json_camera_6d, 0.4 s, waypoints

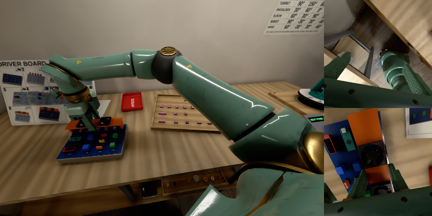R -271 60 436, 0 77 64, -10 -64 76, 43. L -490 159 83, 0 77 64, 79 -39 47, 110. Base. Head -38 40. Camera 412, 0 -77 -64
{"right": {"position": [-0.271, 0.060, 0.436], "rotation": [-0.995, 0.070, -0.077, -0.104, -0.639, 0.762], "gripper": 0.043}, "left": {"position": [-0.490, 0.159, 0.083], "rotation": [-0.612, -0.507, 0.607, 0.791, -0.393, 0.469], "gripper": 0.110}, "base": [0.000, 0.000, 0.000], "head": [-0.657, 0.696]}

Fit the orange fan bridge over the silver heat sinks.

{"right": {"position": [-0.270, 0.064, 0.440], "rotation": [-0.995, 0.070, -0.077, -0.104, -0.639, 0.762], "gripper": 0.033}, "left": {"position": [-0.490, 0.159, 0.083], "rotation": [-0.612, -0.508, 0.606, 0.791, -0.393, 0.469], "gripper": 0.110}, "base": [0.000, 0.000, 0.000], "head": [-0.657, 0.696]}
